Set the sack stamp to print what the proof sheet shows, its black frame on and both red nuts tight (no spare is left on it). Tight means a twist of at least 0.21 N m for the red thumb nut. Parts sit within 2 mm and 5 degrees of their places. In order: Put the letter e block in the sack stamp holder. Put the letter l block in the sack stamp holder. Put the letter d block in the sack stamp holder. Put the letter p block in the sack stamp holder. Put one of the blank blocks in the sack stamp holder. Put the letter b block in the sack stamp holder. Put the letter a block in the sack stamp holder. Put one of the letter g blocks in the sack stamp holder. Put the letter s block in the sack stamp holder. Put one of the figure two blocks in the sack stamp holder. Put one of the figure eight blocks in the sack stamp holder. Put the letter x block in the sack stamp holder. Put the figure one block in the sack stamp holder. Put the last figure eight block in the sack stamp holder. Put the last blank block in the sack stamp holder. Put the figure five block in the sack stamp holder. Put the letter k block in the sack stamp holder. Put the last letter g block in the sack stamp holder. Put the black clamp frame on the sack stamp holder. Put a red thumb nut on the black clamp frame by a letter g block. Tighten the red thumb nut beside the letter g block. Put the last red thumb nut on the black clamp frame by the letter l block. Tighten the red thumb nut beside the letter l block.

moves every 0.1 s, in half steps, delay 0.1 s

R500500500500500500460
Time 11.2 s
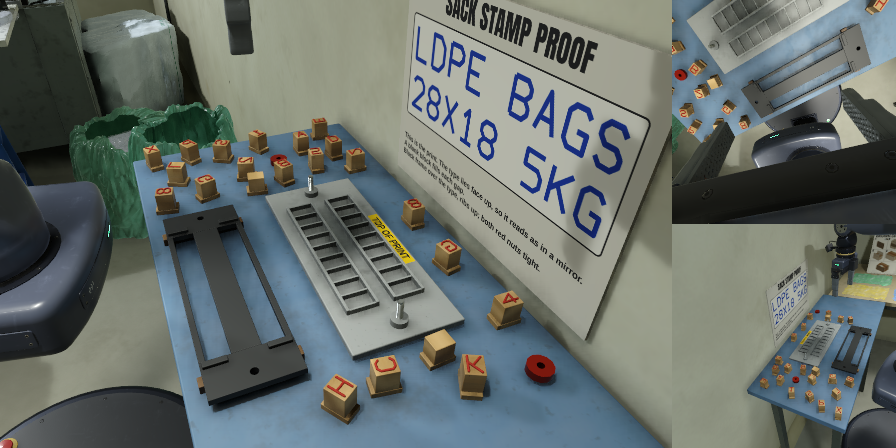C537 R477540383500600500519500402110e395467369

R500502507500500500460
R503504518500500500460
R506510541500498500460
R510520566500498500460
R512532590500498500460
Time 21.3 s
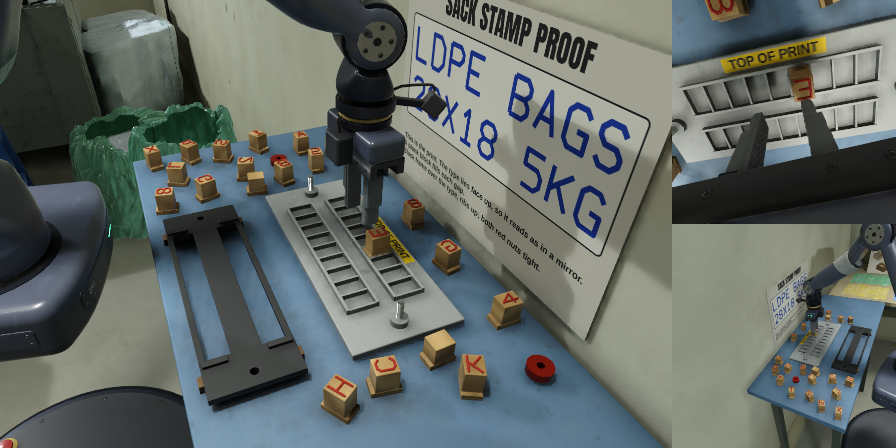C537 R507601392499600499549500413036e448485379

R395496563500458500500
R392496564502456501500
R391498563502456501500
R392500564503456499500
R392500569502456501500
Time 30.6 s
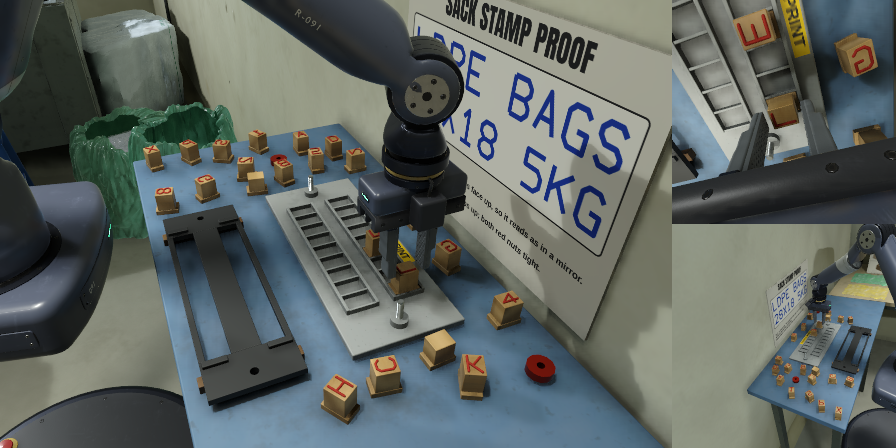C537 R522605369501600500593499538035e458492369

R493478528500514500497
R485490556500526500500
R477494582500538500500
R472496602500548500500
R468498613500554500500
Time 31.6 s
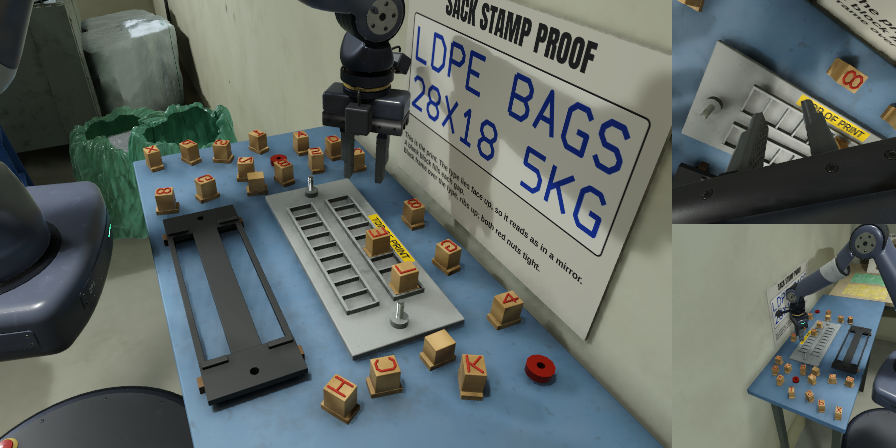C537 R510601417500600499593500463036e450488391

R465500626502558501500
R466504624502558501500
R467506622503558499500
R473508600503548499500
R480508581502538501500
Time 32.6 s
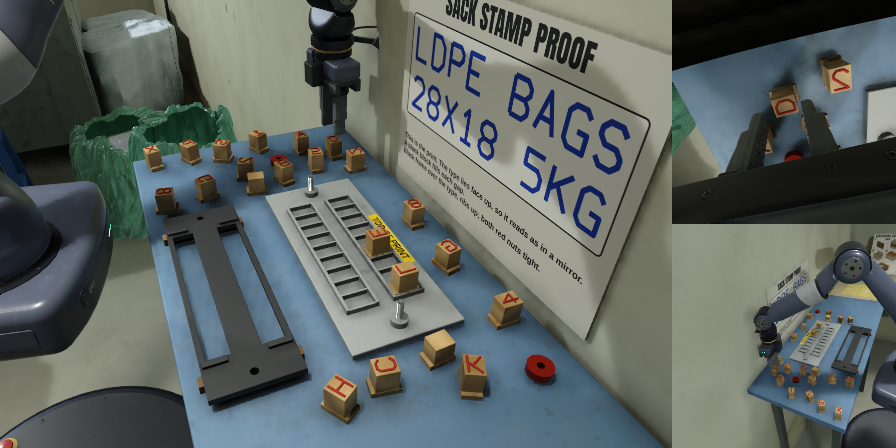C537 R499604462500600499546499411036e446498415

hold
hold
hold
R500496496
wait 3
R498510496
R496524495
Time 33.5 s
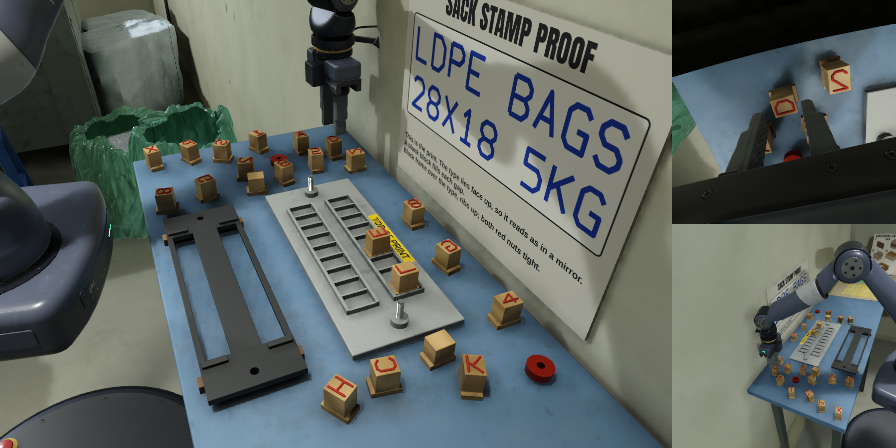C537 R499604461500600500546500411036e447498415

R498534496
R499538497
R501530498
R499520497501502498478
R499508497
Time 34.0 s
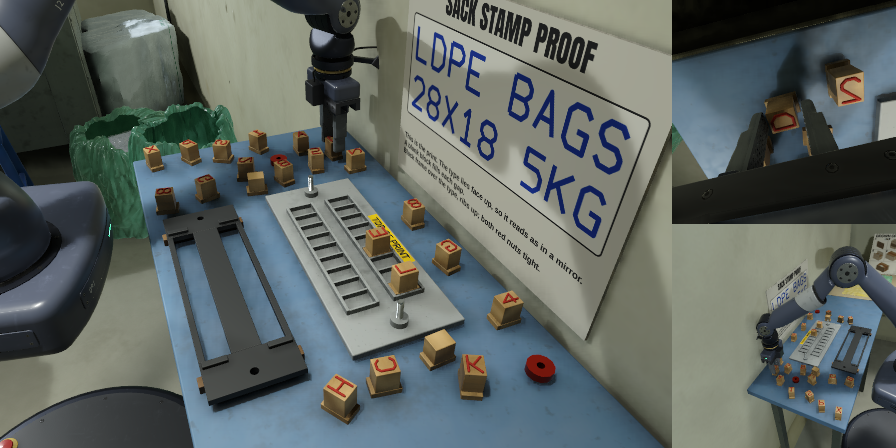C537 R499612461500600499546500411036e449502417

R499502497500500500500
hold
R498496499
R498486499
R498472499
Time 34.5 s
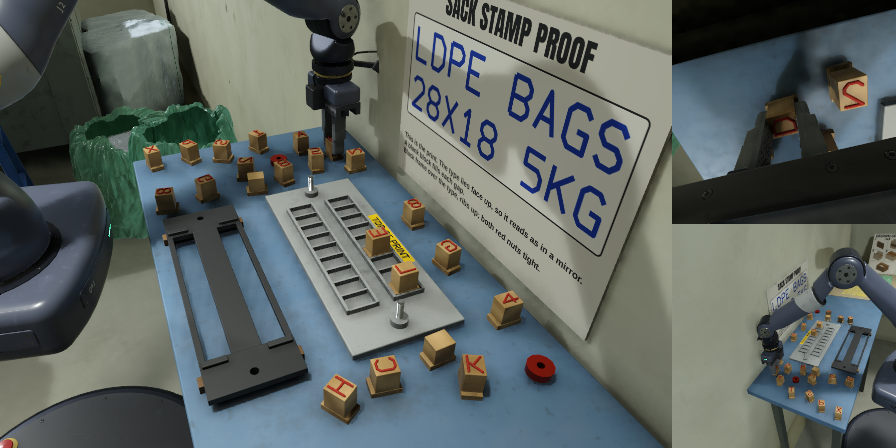C537 R499613461500600500546500411025e449502417

R499456497
R499444497502498501500
R502446485499494502500
R507456469497486501500
R512474444497474501500
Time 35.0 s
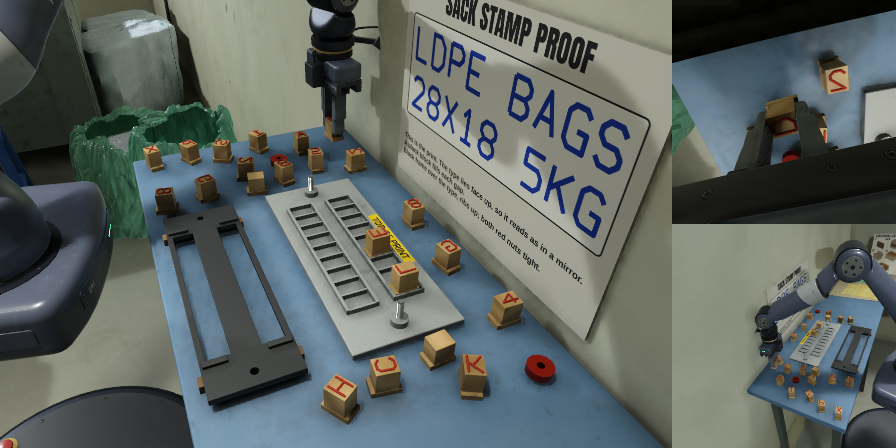C537 R499602460500600500547500412025e446497414

R516486421496462502500
R521492401494452503500
R525492387490446501500
R526494381490444501500
R527496379491442499500
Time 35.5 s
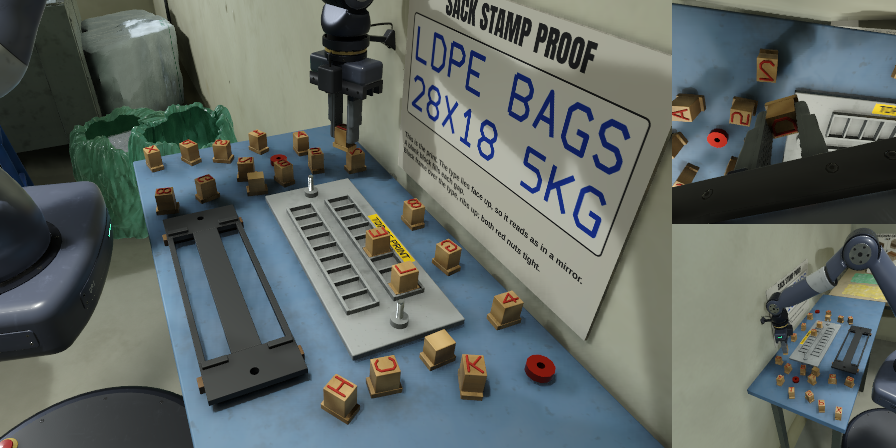C537 R505598438499600495576497436025e447491403

R529498380491440499500
R525500383489442498500
R524500384490444497500
R525498383493442496500
R525498383493440496500
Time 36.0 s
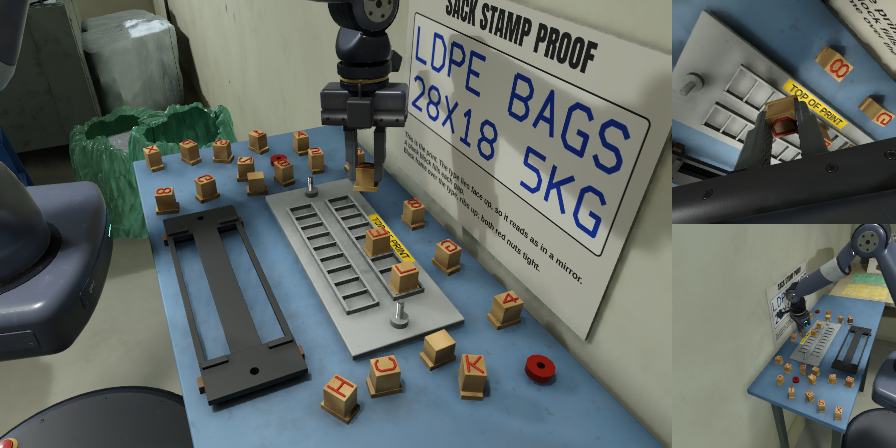C537 R512598406505599487599493485025e448487390

R523500386492442493500
R520502403494452494500
R517504424496462495500
R511504451496474495500
R507500469497484498500
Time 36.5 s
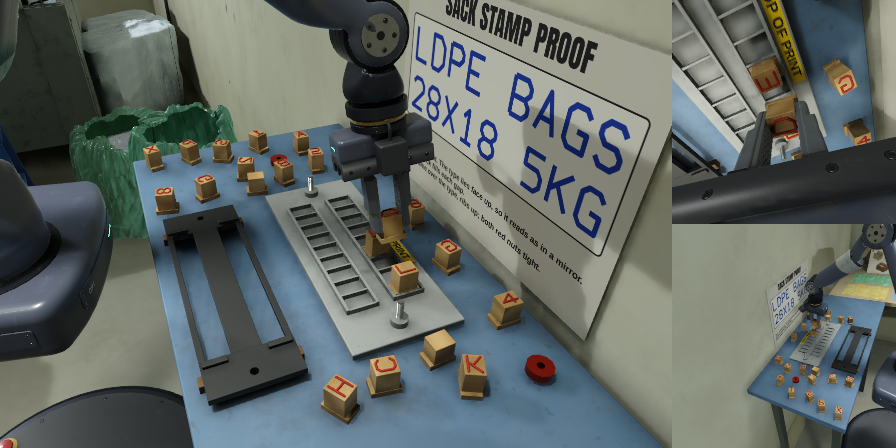C537 R518599379515598488594490532025e448484377

R502498485
hold
hold
R499498502501500498500
hold
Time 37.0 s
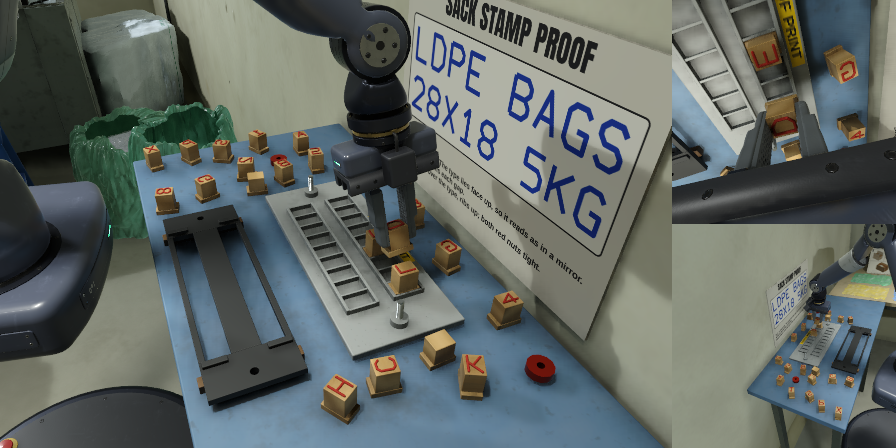C537 R519599375517598487591489539025e448484375

R498500499
R498502499
R498514499
R498528499
R498534499
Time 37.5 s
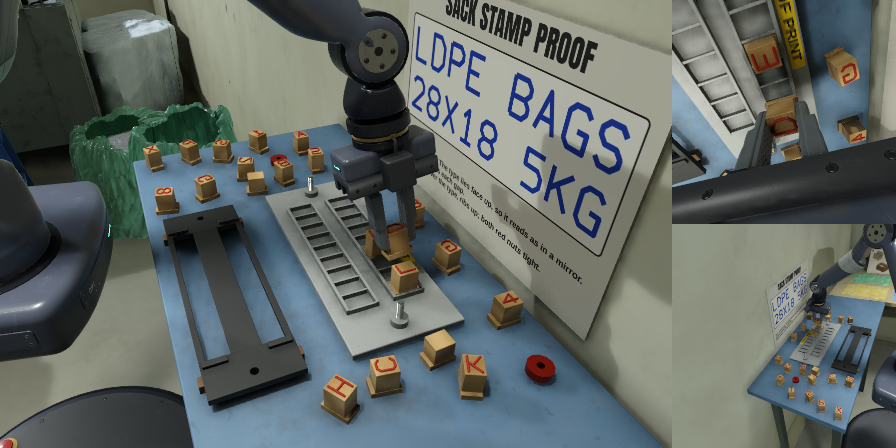C537 R519601375517598488591489539025e448484375

R501532498
R501524498
R498516499
R493508500
R492504502
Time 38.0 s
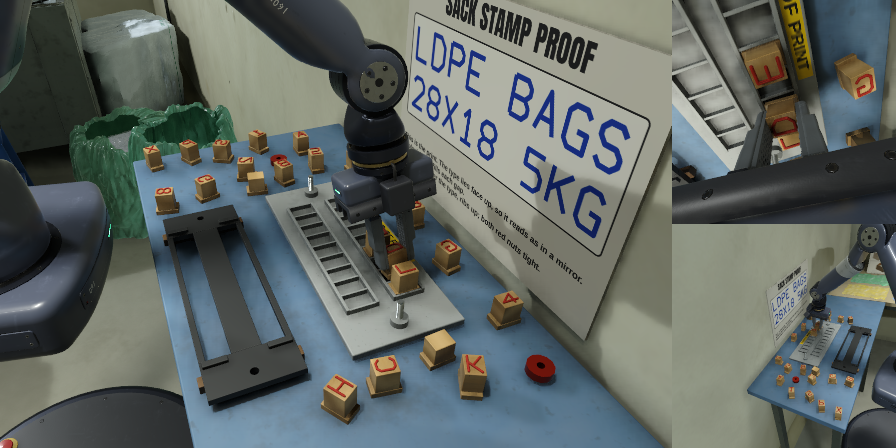C537 R519608375517598488591489539025e453488376

R497506501507500511500
R502508497515500523500
R501508498513500517500
R500502500
hold
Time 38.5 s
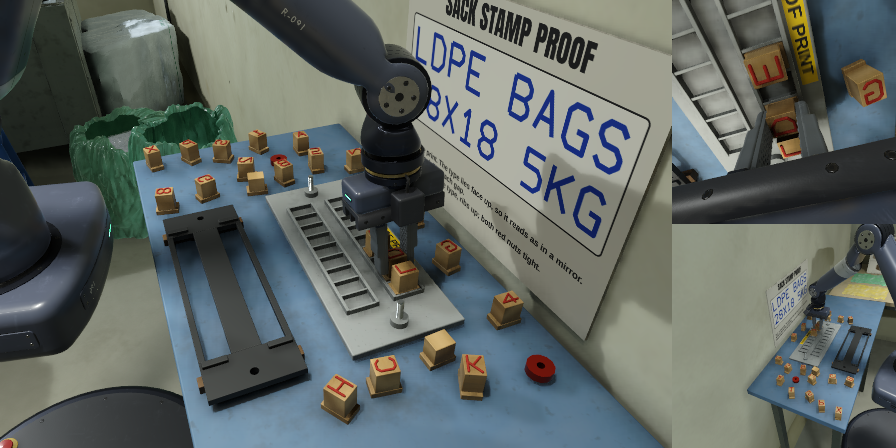C537 R519610375507600495592496538025e456491374

hold
hold
R501500498505500508500
R502504497511500513514
R501504498508500510510
hold
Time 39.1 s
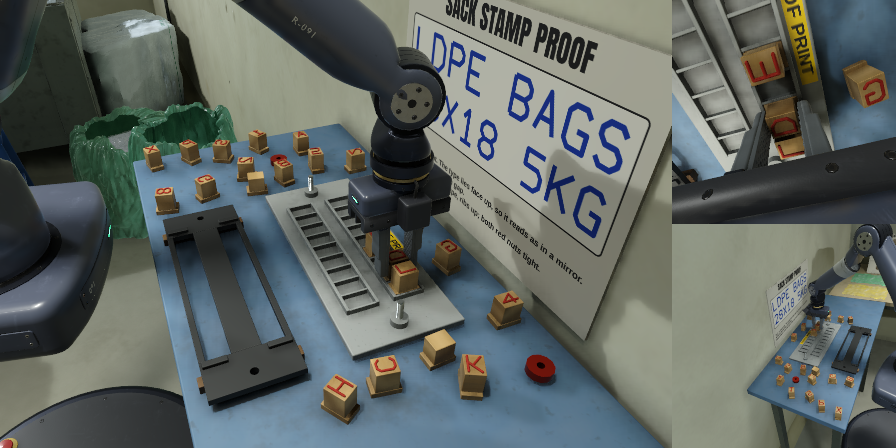C537 R520611375501600499592499538033e458493372

hold
hold
hold
R498498499500500500506
hold
R498496499
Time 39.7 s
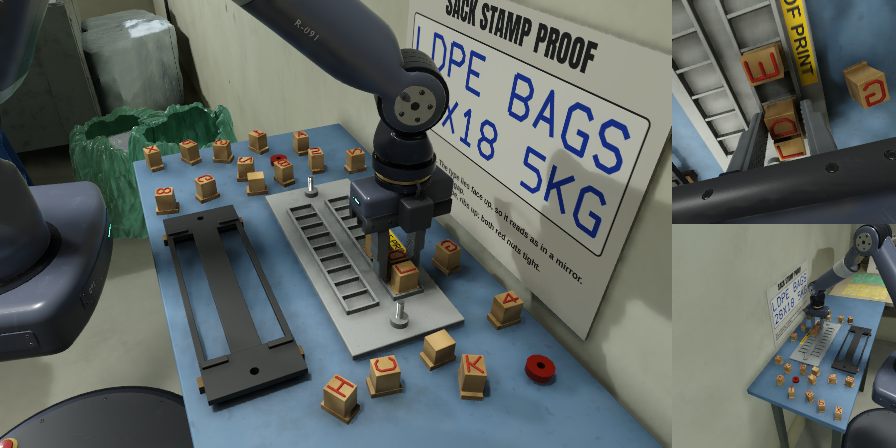C537 R520611375500600500592500538035e459493372

R498486499
R497472498
R497460501
R496458502500500500504
R489468510500502500500
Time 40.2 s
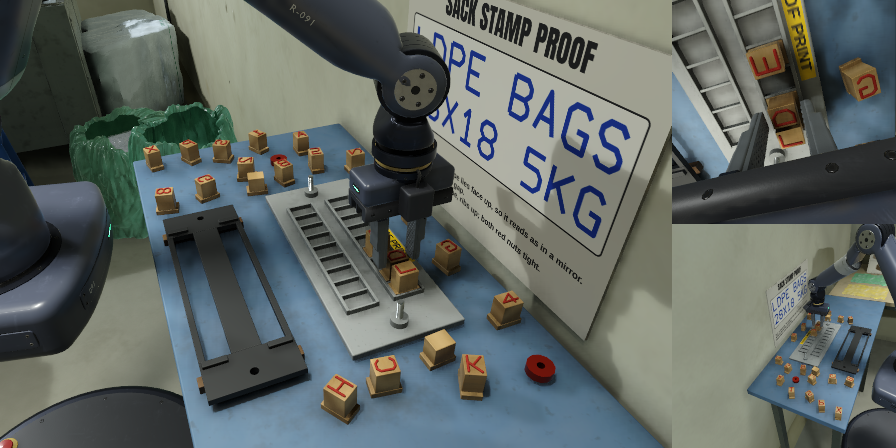C537 R519606375500600500592500538035e456490372

R477480519500508500500
R457490537500516500497
R439496557500522500500
R425498572500528500500
R417498581502532501500
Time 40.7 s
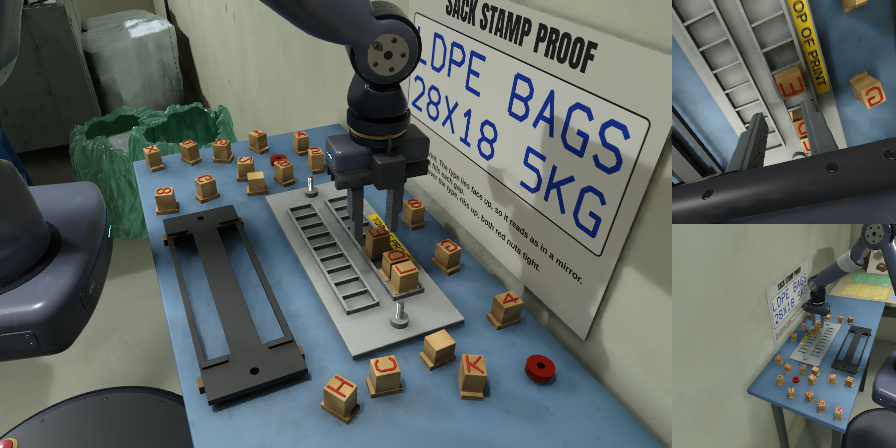C537 R511601383501600499596500528036e449485376

R410496586502534501500
R405496586502534501500
R408498585502532501500
R410502586500534500500
R413502584499534502500
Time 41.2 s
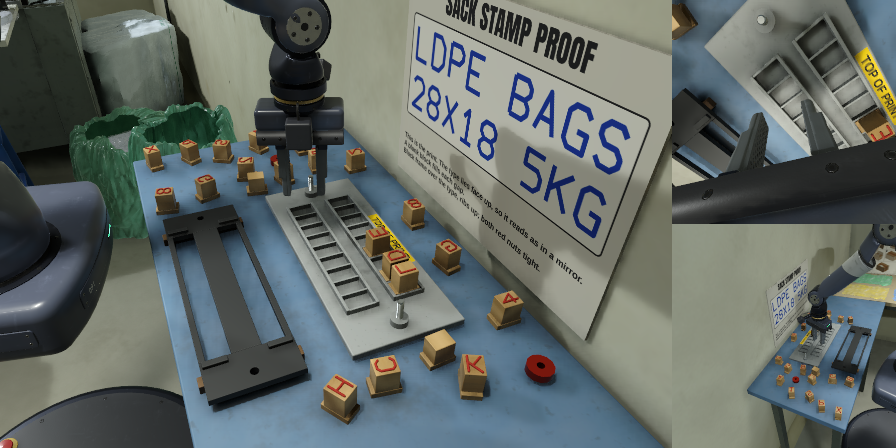C537 R487600406501600500600499497036e435478385

R413500584502534501500
R413500584502534501500
R413500584502534501500
R411500587502534501500
R414498586502532501500
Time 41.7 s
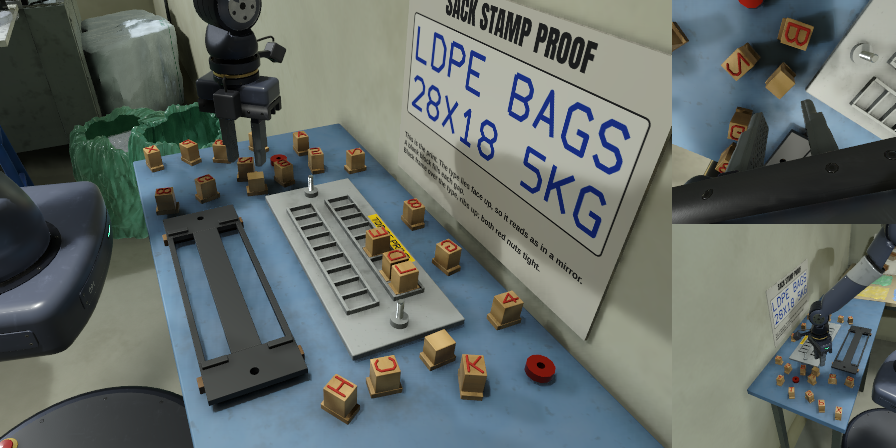C537 R463601429501600499594499466036e424476395

R411500587502532501500
R412504585502532501500
R421510574502528501500
R438512558502522501500
R460510537502516501500
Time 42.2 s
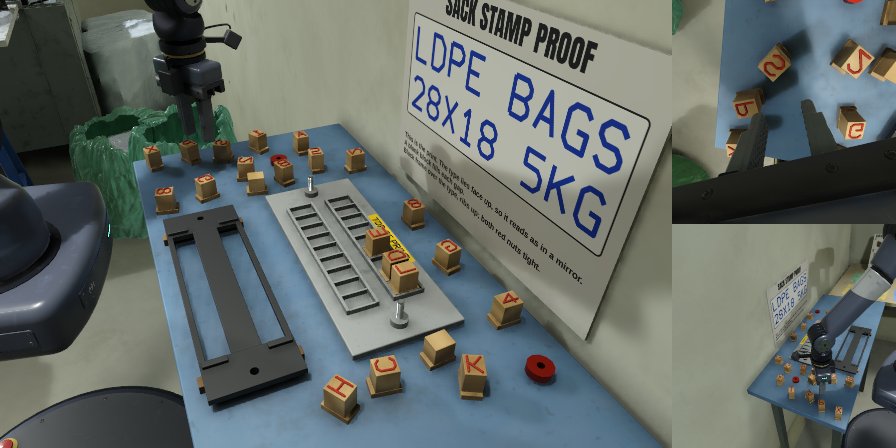C537 R440602452501600499580499440036e415477406

R478508522502510501500
R491504511
hold
hold
hold
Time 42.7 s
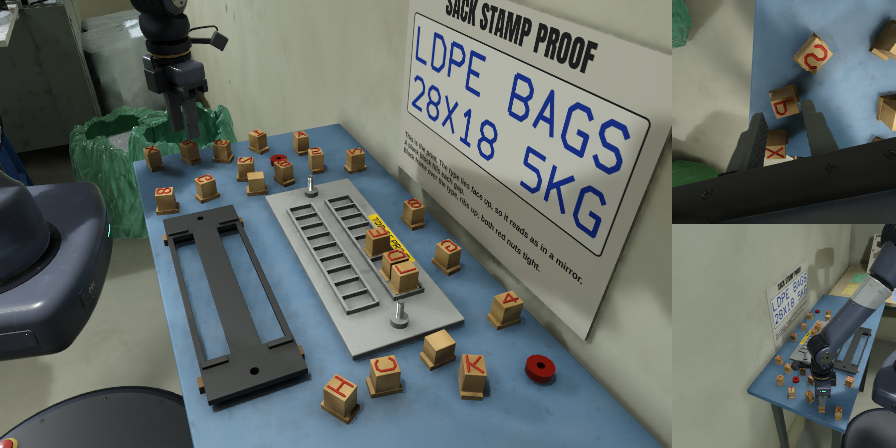C537 R434604458500600500575499433036e413479410

hold
hold
R501500498
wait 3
R499510497
R499522497
R500532496
R500536496
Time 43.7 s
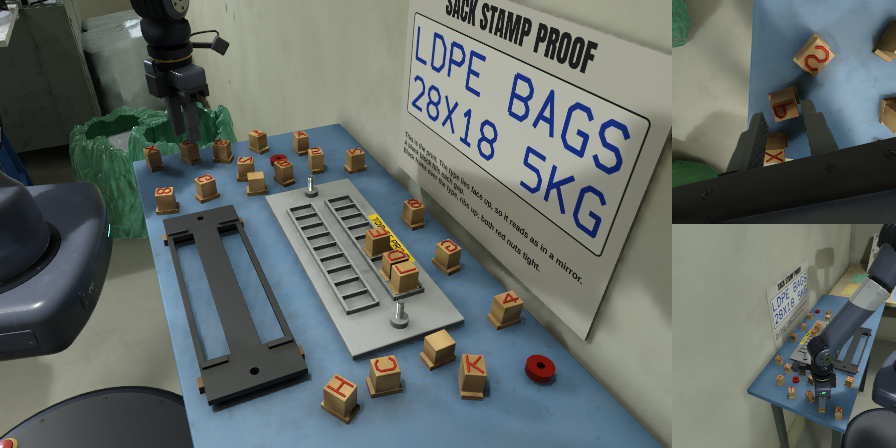C537 R434606458500600500575499434036e414480412

R500532496
R499520497502500501478
R500508500
hold
hold
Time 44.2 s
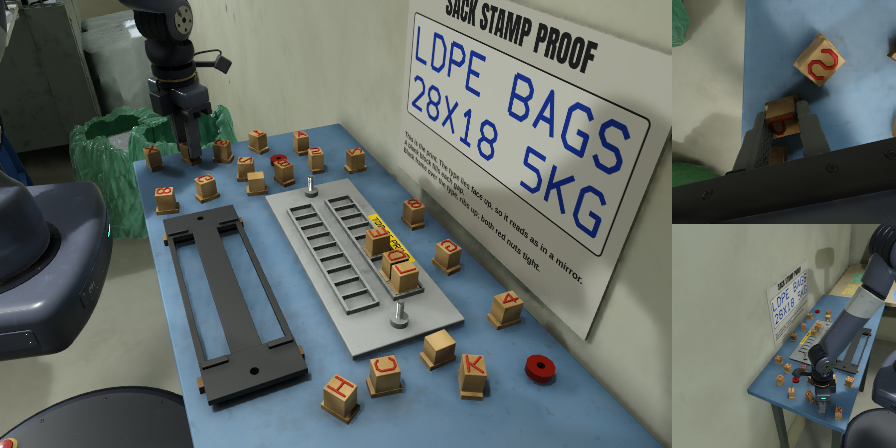C537 R434613457500600500575500434026e416483416

R499498497
R499488497
R501474498
R501458498
R504446498500502500500
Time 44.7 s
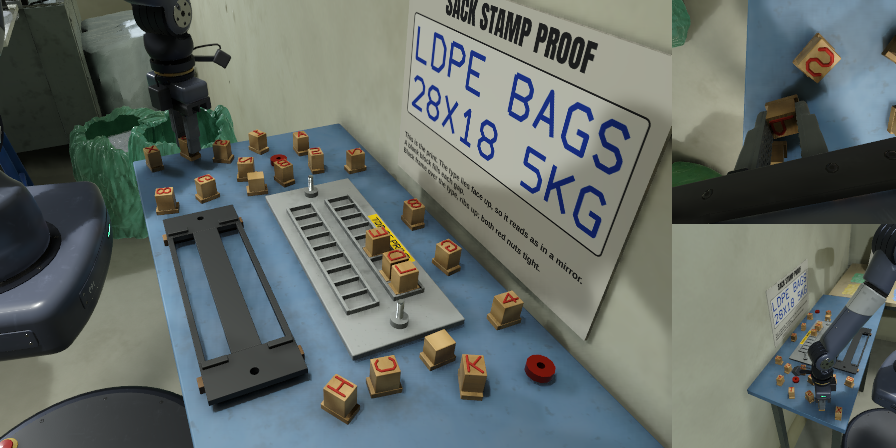C537 R435610457500600500575500434025e416482414

R512448488500508500500
R522458478500516500500
R543472458501530503500
R564486438501544503500
R584494422502558501500
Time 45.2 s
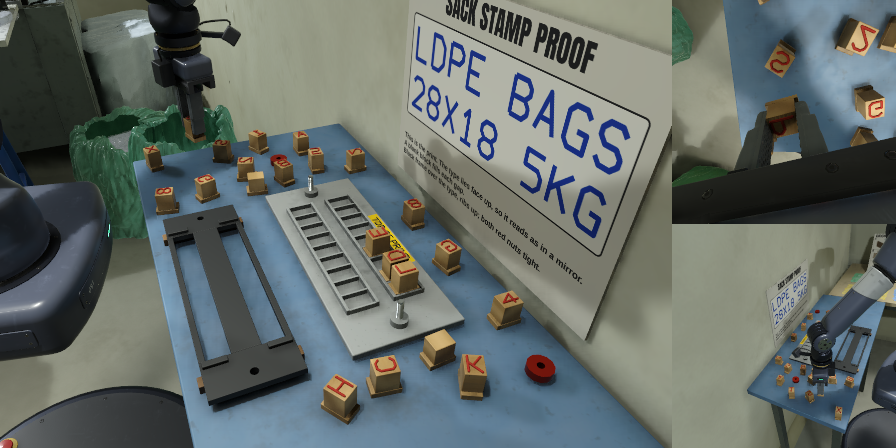C537 R442599451499600501562502422025e414476404

R593498413503566499500
R595498410503568499500
R595498405503568499500
R594498407503568499500
R597498406503570499500
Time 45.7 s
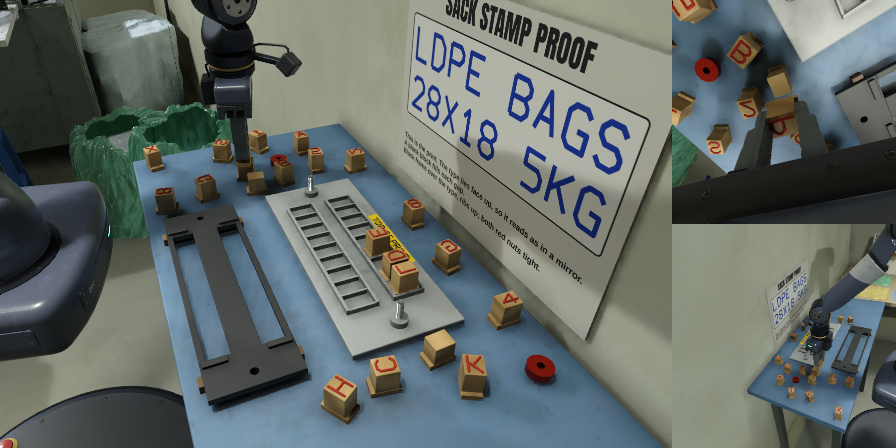C537 R467598427499600505505505400025e423475393

R599498407501570498500
R602498407502570497500
R602500407502568497500
R596502408502568497500
R595504410502568497500
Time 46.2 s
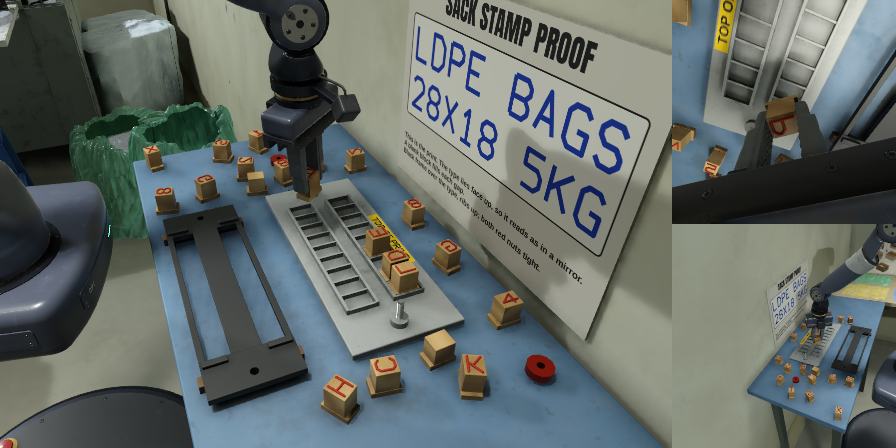C537 R493598402504600507444508418025e435477383

R591504412500566496500
R581504422500558496500
R562504439500544496500
R541504459499530497500
R523502477499518497500
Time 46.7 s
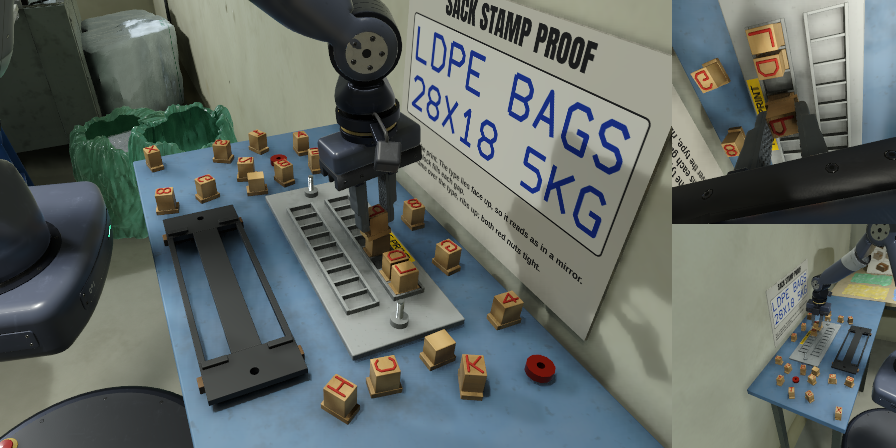C537 R514599382510599505411511456025e446483374

R511500490
R504498498500502500500
hold
hold
hold
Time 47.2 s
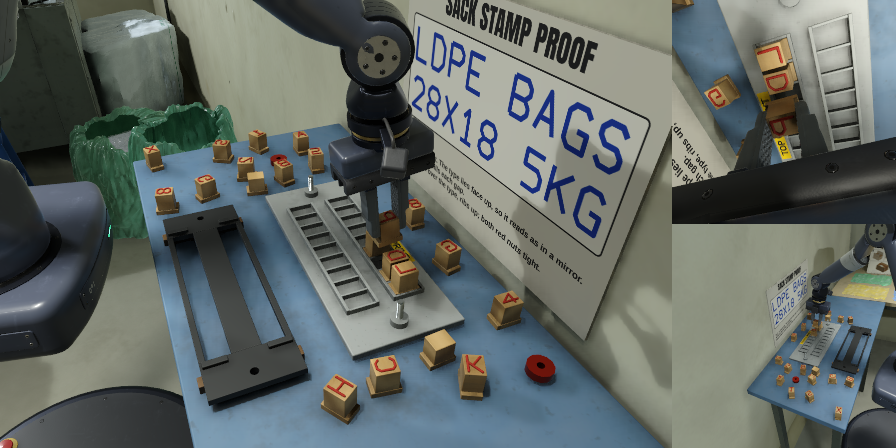C537 R517600381510599504408511462025e448484373

hold
hold
R496500500
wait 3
R500512500
R503526499498502499500
R504532500
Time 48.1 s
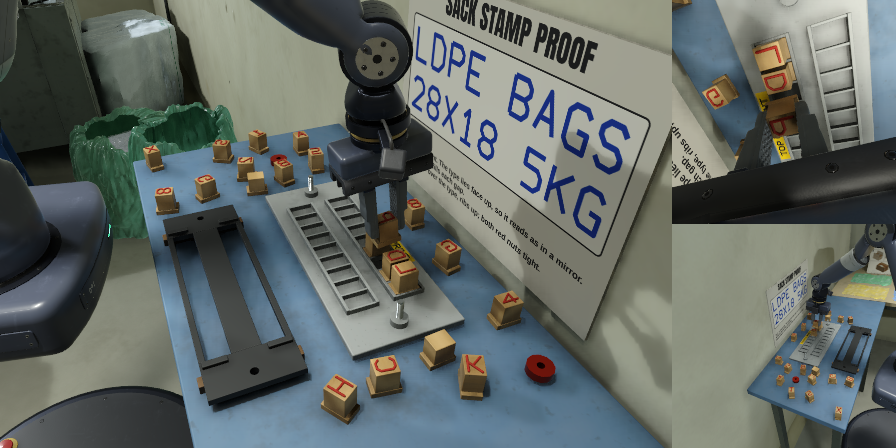C537 R516601381510599504408511462025e449485373

R503528502
R499522502
R498514499
R495508497
R495506497
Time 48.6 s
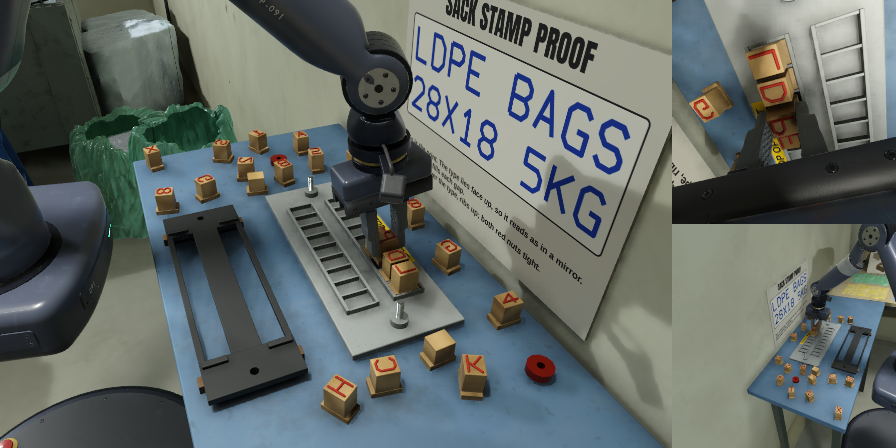C537 R517608381511599503408511462025e453488374

R497506498496500507500
R501508498495500513500
R501506498497500510500
hold
R498498499
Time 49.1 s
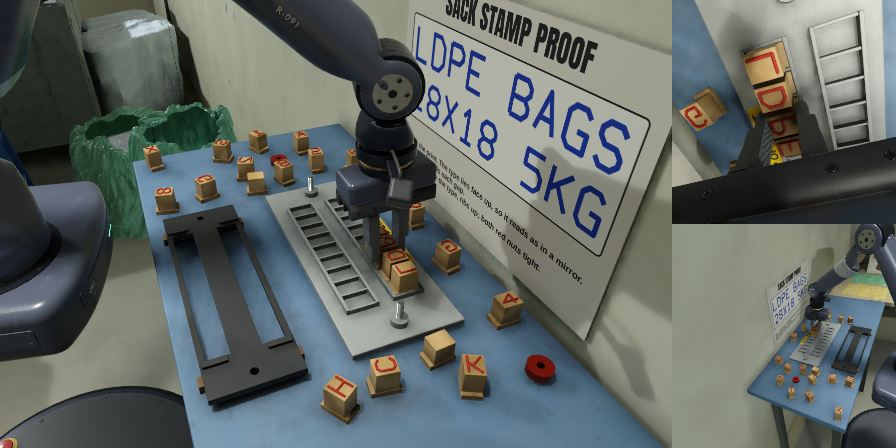C537 R517610381504600501408504462025e456490375

hold
R498500499499500502500
R500502500497500505500
R500504500496500507514
R500504500497500505510
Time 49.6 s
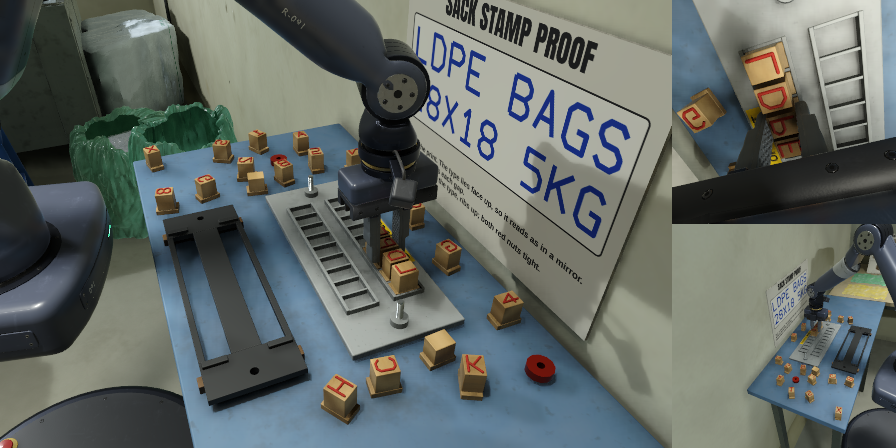C537 R517610381502600499408502462025e456491375

hold
hold
R499496497
R498484499
R498472499
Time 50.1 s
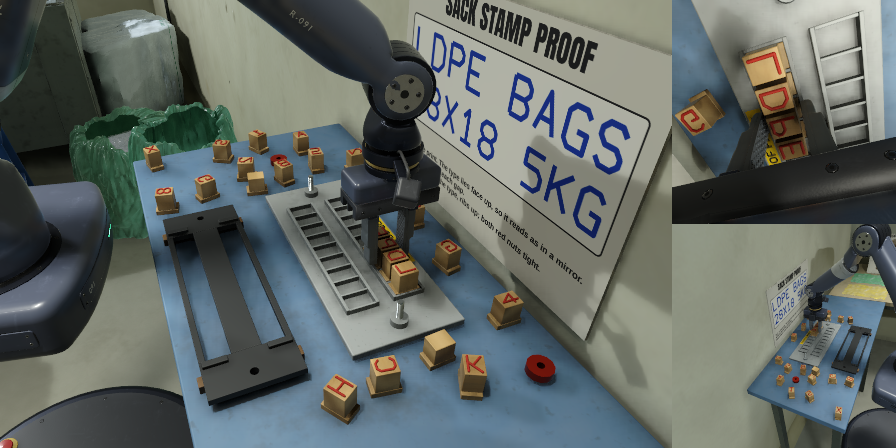C537 R517610381500600498408500462035e457492376

R500464500
R501460498501500498504
R503468488
R508478470500498500500
R517490443501496503497
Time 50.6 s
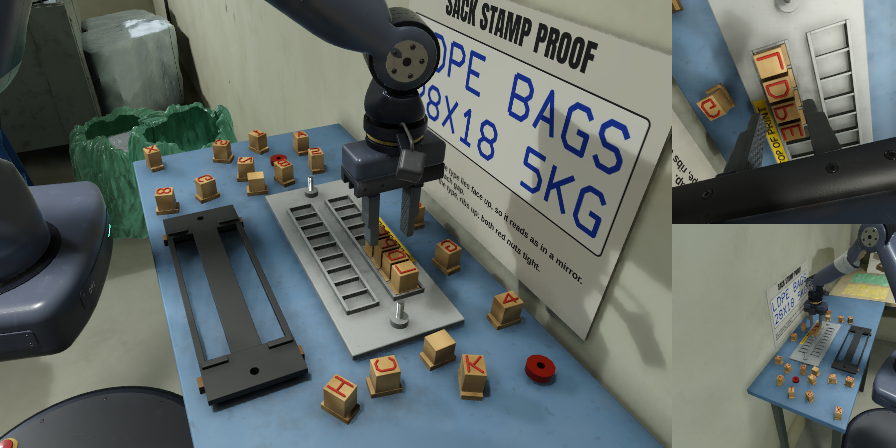C537 R518602379501600499408500462039e453488375

R525496415502496501500
R532502396500494500500
R533508389500494500500
R529512399500494500500
R523510421
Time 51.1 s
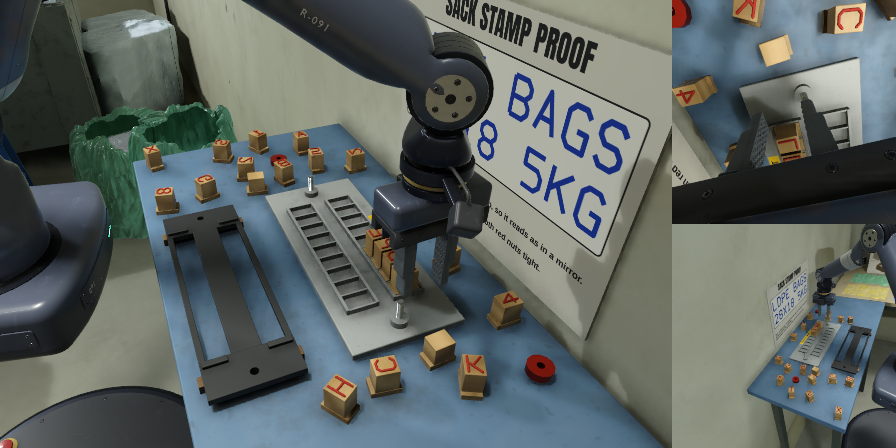C537 R526602354500600500410500457036e458492364

R514508448500498500500
R508506467
R505504484
hold
R497498501
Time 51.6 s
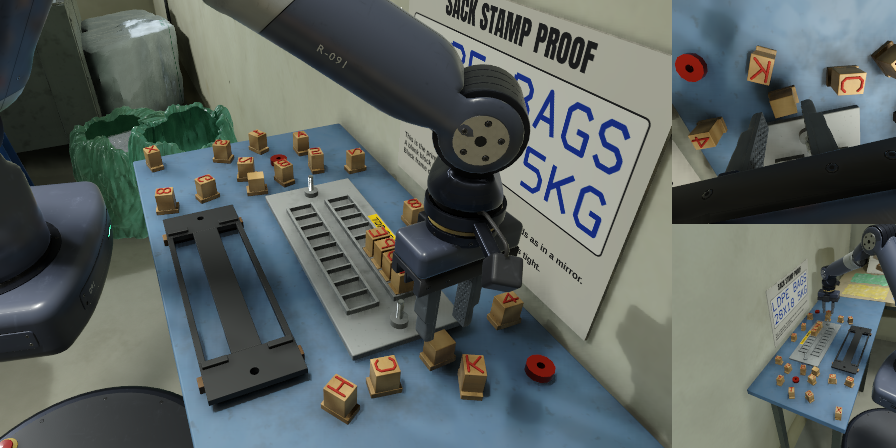C537 R529604344499600500410500456036e461497357

hold
R497500501
R499510502
R499522502
R499534502
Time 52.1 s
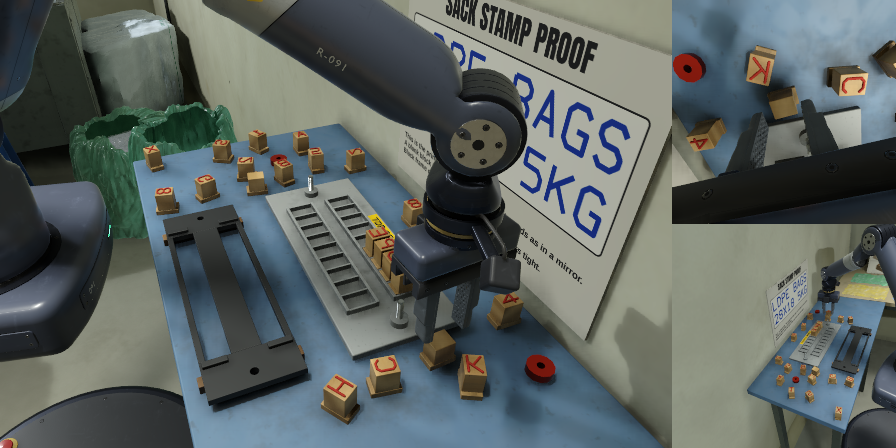C537 R529606344500600500410500456036e462497357

R499540502
R499532502
R499518502500500500478
R497508501
hold
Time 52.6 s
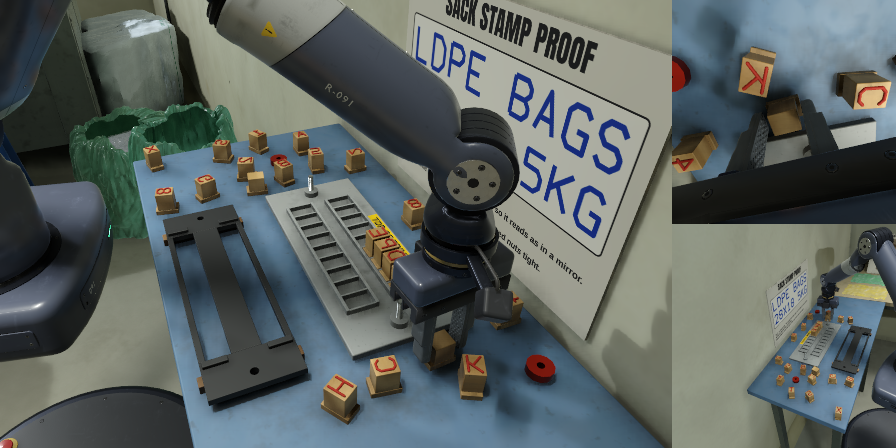C537 R529614344499600500410499456032e465501356

R498498499
R498496499
R500486500
R499472502
R497456501
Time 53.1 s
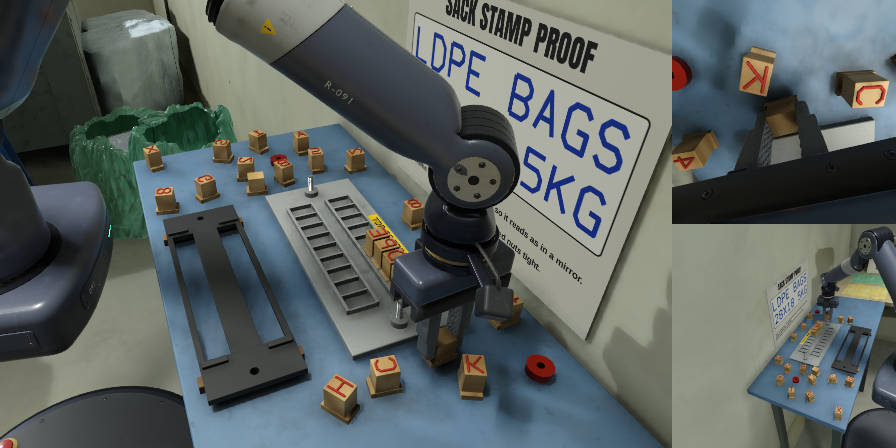C537 R529612344499600500410499456025e465501356

R496444502
R493446512499500497500
R488456528498500496500
R480470553496502495500
R470480578495504492500
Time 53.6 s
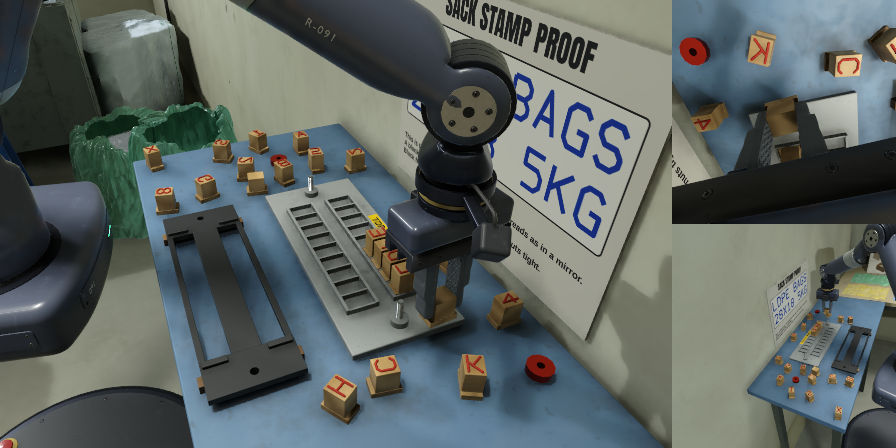C537 R527600349502600499410501456025e458493359

R461490598493504489500
R455496608493504489500
R453502614493504489500
R457506612494504487500
R465504595494504490500
